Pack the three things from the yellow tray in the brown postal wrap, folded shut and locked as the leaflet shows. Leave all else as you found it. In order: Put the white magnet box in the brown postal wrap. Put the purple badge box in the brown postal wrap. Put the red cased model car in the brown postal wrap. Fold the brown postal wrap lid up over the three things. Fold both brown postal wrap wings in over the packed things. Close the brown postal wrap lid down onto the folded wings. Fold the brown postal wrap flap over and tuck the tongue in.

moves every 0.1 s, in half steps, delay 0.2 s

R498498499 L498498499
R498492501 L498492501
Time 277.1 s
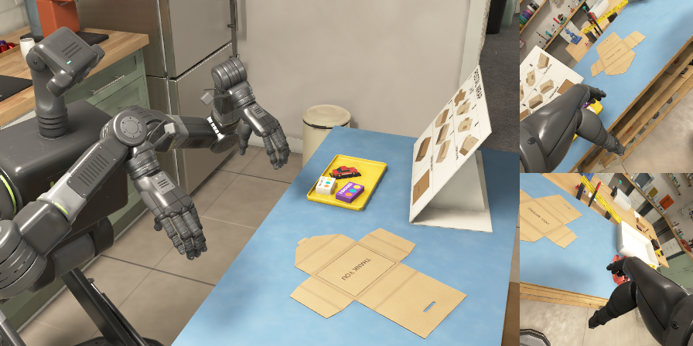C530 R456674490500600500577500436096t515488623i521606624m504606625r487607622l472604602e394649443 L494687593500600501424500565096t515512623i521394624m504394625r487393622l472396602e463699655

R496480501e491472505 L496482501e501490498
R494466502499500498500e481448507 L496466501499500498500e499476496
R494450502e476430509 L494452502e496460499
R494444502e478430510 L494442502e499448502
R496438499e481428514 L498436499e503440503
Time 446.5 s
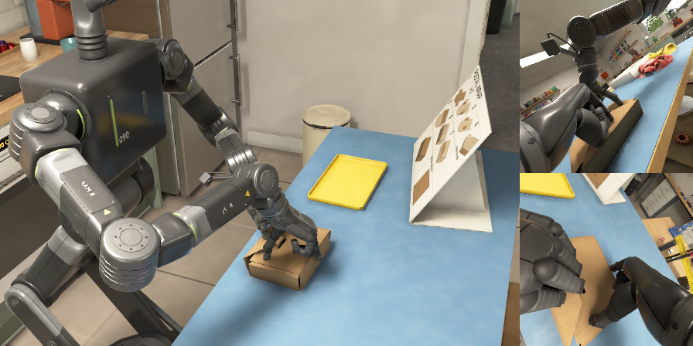C530 R511707516486599498598514514069t516491623i515607623m506544575r490540566l479539560e441656454 L498703531523575438475567570000t521456581i518458621m506456574r490460566l478462559e464694653

hold
hold
hold
Li500501499
hold
hold
Li500501500
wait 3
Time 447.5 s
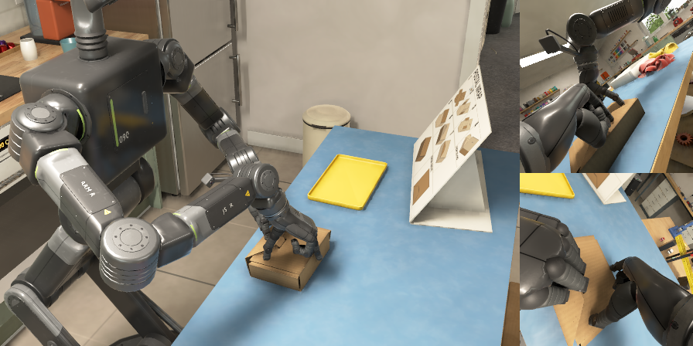C530 R511707516486599498598514514069t516491623i515608623m506544575r490540566l479539560e441656454 L499703530524575438475567570000t521456581i519460621m506456574r490460566l478462559e465694652

hold
Li500499500
hold
hold
Ri500504498
hold
hold
hold
hold
Li500501500
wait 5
Li500499500
hold
Li499499500
L501502498
L505502497
L509500496
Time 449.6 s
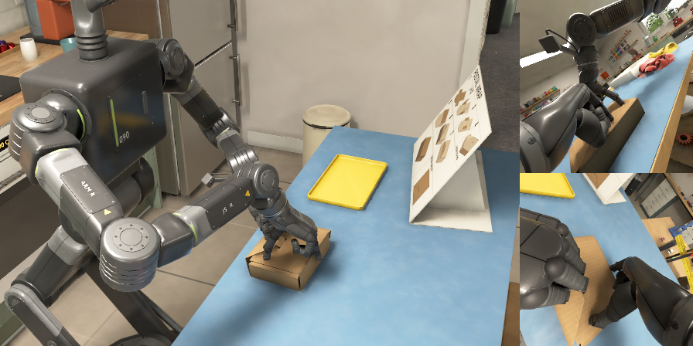C530 R511707516486599498598514514069t516491623i515608623m506544575r490540566l479539560e441656454 L499703530523575438475567570000t521456581i518458622m506456574r490460566l478462559e465694652

Ri500503498 L511500493i500501500
L513500493
L513502493i500501499
L513502495
L513504495
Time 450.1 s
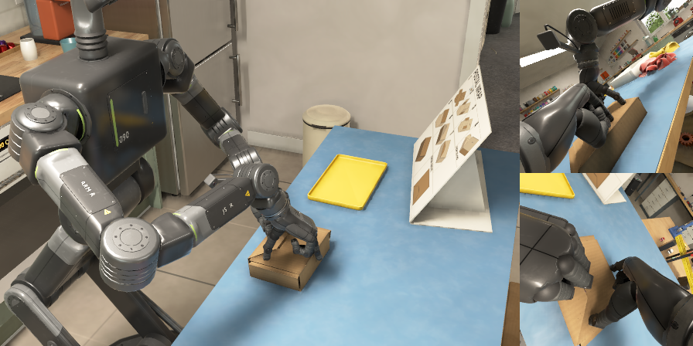C530 R511707516486599498598514514069t516491623i515607623m506544575r490540566l479539560e441656454 L501703529523575438475567570000t521456581i518459622m506456574r490460566l478462559e466694651

L511504495
L507502496
Ri501504498 Li500501500
hold
Li500502500
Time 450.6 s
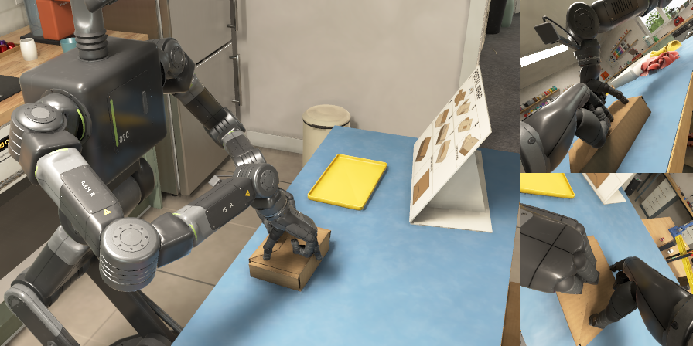C530 R511707516486599498598514514069t516491623i515607623m506544575r490540566l479539560e441656454 L504703528523575438475567570000t521456581i519460621m506456574r490460566l478462559e468693650

Li500502499
hold
Ri500503498 Li500501499
hold
Li500501500
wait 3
Li500500499
Li500499500
hold
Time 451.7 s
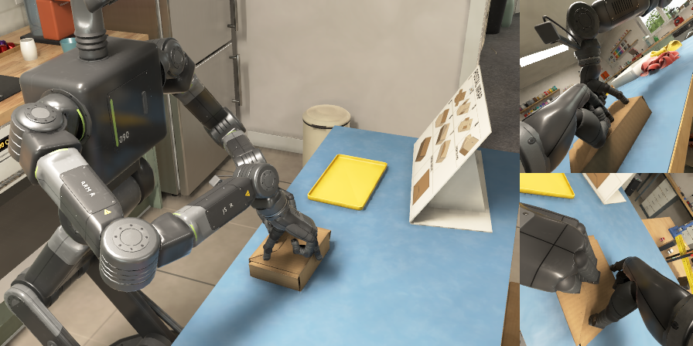C530 R511707516486599498598514514069t516491623i515607623m506544575r490540566l479539560e441656454 L504703528523575438475567570000t521456581i519461621m506456574r490460566l478462559e469693650

hold
hold
Ri500504498
Li500501500
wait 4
Li500499500
hold
Li499499500
L501504498
L503506497
hold
Li499500500
L501506498
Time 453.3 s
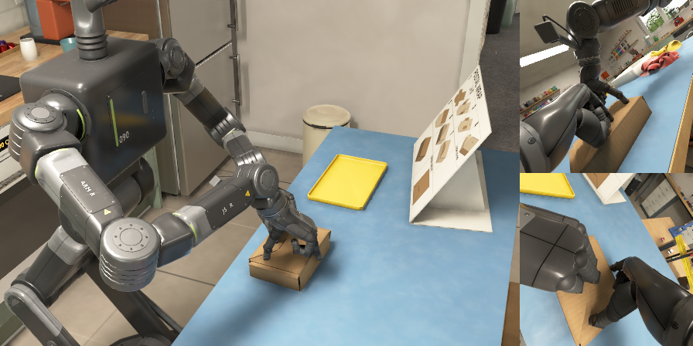C530 R511707516486599498598514514069t516491623i515608623m506544575r490540566l479539560e441656454 L504703528523574437475567570000t521456581i519460621m506456574r490460566l478462559e469693650

Li500501500
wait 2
R503490497 L500496500
R509478496500500498500e505482497 L500486500
R511468493501498496500t500501501i500502499 L501478504500502500500
R506468492502494493500t498498501i500499500 L502476510500506500500i499496502
R498472490505486488500t498497501 L512482522500514500500i499493503
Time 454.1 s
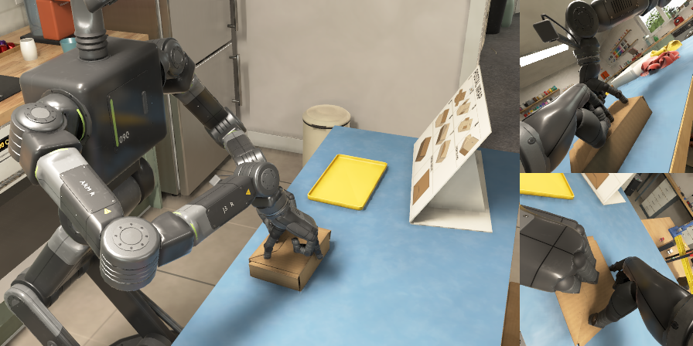C530 R512705515486599498598514514069t517492623i515607623m506544575r490540566l479539560e441655454 L504703528523575438474566570000t521456581i519461621m506456574r490460566l478462559e469693650

R491478488508480482500i500501500 L523490533498522499500i499493503
R486484487509478477500t499498499i500502499 L531496540498524499500
R484488487509476477500 L531498542498524500500
R484490487509476479500 L530498538498522500500
R486490487510476481500t500499500 L534498539498520500500
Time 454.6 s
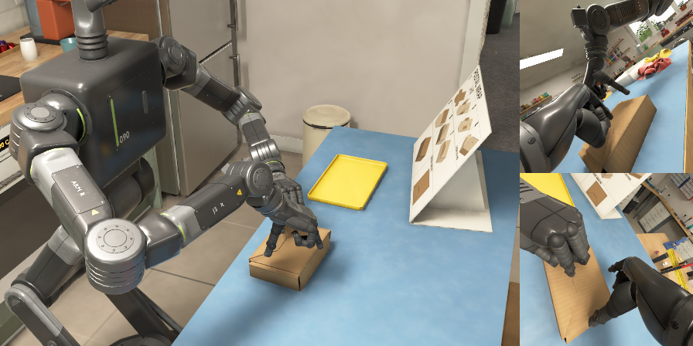C530 R512699513498600502596502526070t515489623i515605624m506544575r490540566l479539560e435653448 L508700533516574435484567572000t521456581i518453624m506456574r490460566l478462559e482678659

R486490487510478481500 L532500539498520500500e557388498
R486488487511476479500 L533500543500522500500e543406491
R484488485511474477500 L532500546500526500500
R482488484512472474500 L535498549500528500500
R482488484512472474500 L535502549500530502500
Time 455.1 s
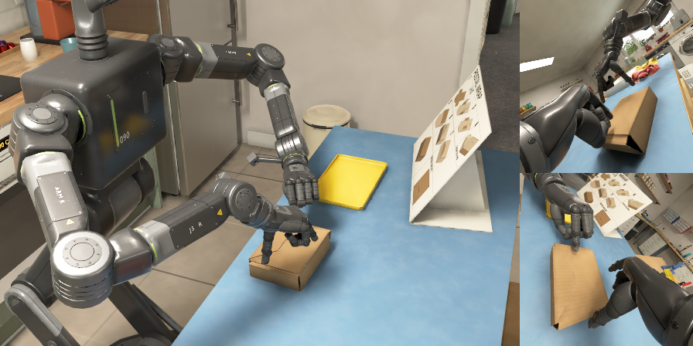C530 R510697510513599511588483545072t515487623i515605623m506544575r490540566l479539560e424654442 L516700543504573432497569573000t521456581i518453624m506456574r490460566l478462559e498649661

R486502487509478479500 L529512540500524502500
R491518490506484484500 L521526528500518500500
R495536495 L510540514
R498542499501496498500 L500546502500504500500
R502532510 L493532489
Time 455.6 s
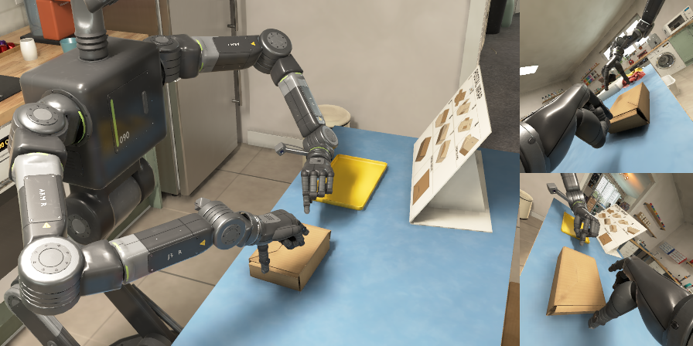C530 R507697508528593523572464559072t515488623i515605623m506544575r490540566l479539560e413653437 L523702554490572432511569571000t521456581i518453624m506456574r490460566l478462559e503640658

R507516519e516508508 L489516480
R507504521e518504508 L487504481
R507500519e516504506 L487498483
R506498515 L490498484
R505496513 L492498485
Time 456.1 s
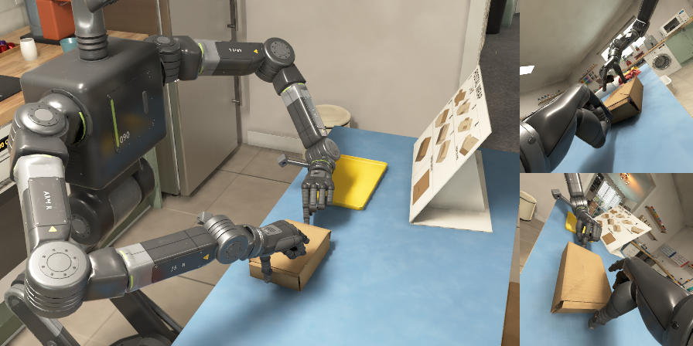C530 R508704510528593524571463560072t515488623i515605623m506544575r490540566l479539560e415656439 L522709552488572432512569571000t521456581i518453624m506456574r490460566l478462559e504645654

R505496513 L493498487
R503498514 L491496488i499500500
R503498514 L490498486
R503498512t501503501 L490498486i499497501
R496494499 L496496501i499495502
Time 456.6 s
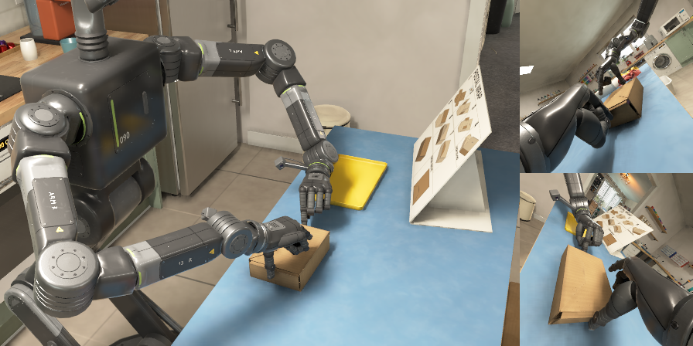C530 R510703513528593524571463560073t515486622i515605623m506544575r490540566l479539560e418657441 L521709548489572432512569571000t521456581i518454624m506456574r490460566l478462559e505645653

R486490479t502506502 L505492519
R475482465500502500500t503506502 L511482536502498500500i499494502
R467476459499504502500t501502501 L509476545504494499500i500498501
R451460461496510507500t500499500 L498458550510486500500i500501500
R437446462493518512500 L484444553516478500500
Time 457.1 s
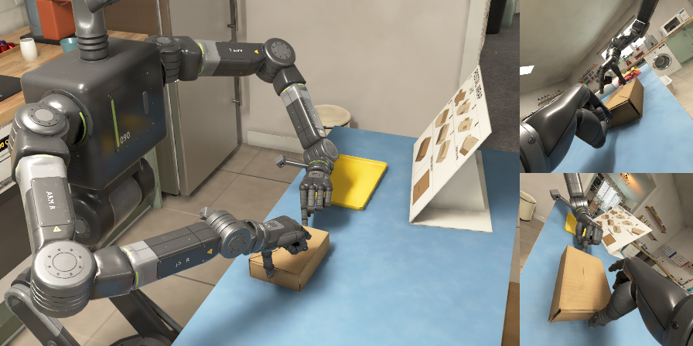C530 R509702511528593524571463560070t515489623i515605623m506544575r490540566l479539560e416656439 L521708551489573432512569572000t521456581i517452625m506456574r490460566l478462559e504644655

R427436463491522515500 L473430558520472499500
R422432462489524515500 L469428559520470499500
R434440467491520513500 L473438550518472500500
R449454476493516512500 L480452536515478500500
R462464481494512510500 L486462526513484501500
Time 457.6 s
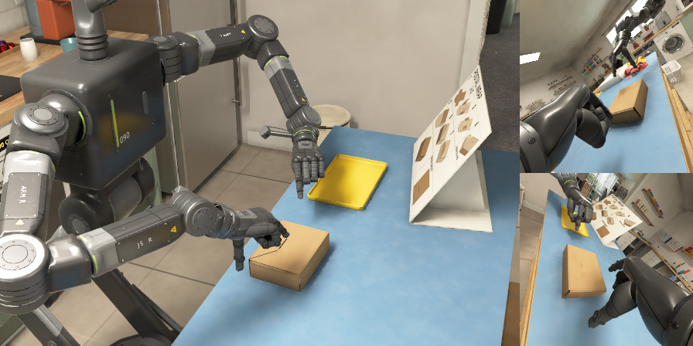C530 R494689501523596514582473551071t515488623i515605623m506544575r490540566l479539560e401647433 L518695564501581441498559581000t521456581i517453624m506456574r490460566l478462559e492632673

R467466482496510509500 L489464523513486501500
R476476485498508507500 L492472516508490500500
R486488493
hold
hold
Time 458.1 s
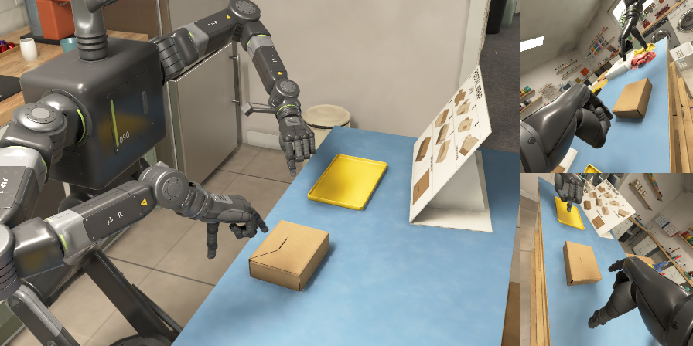C530 R483680495517598508589482542071t515488623i515605623m506544575r490540566l479539560e393640431 L515685572509587451485550585000t521456581i517452624m506456574r490460566l478462559e482624681

hold
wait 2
L500498498
hold
L501498498
hold
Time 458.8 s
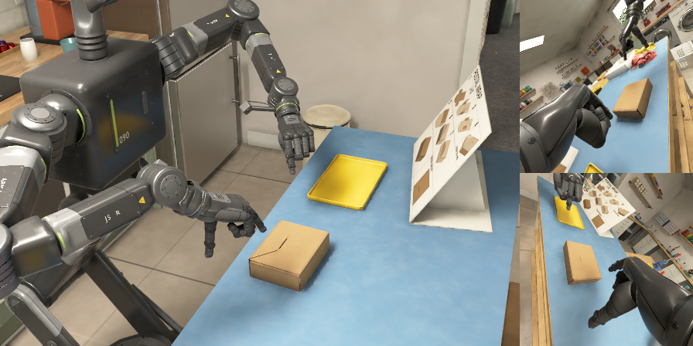C530 R483680495516598507589482542071t515488623i515605623m506544575r490540566l479539560e393640431 L515685572509587451485550586000t521456581i517452624m506456574r490460566l478462559e482623681

hold
hold
hold
hold
hold
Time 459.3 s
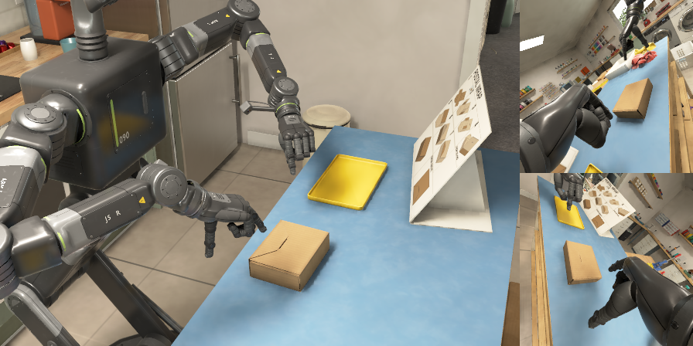C530 R483680495516598507589482542071t515488623i515605623m506544575r490540566l479539560e393640431 L515685572509587451485550586000t521456581i517452624m506456574r490460566l478462559e482623681

hold
hold
hold
hold
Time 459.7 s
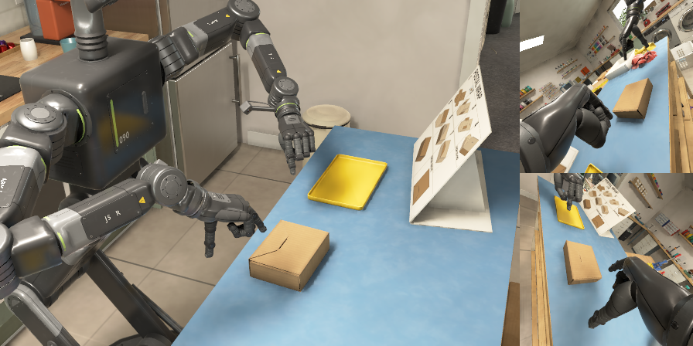C530 R483680495516598507589482542071t515488623i515605623m506544575r490540566l479539560e393640431 L515685572509587451485550586000t521456581i517452624m506456574r490460566l478462559e482623681

hold
hold
hold
hold
hold
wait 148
done
